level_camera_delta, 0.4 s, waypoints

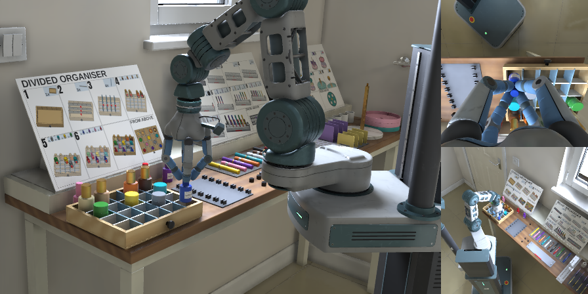R -60 472 1341, 0 100 0, -99 0 -10, 11, tips 0 -14 157, 15 0 157, 0 16 157, -15 0 157. Base. Camera 589, 1 29 96, 100 -5 0

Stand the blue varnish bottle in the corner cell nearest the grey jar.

R501537501500500500489t500510494i483500491m500482490r517500491 B500500500
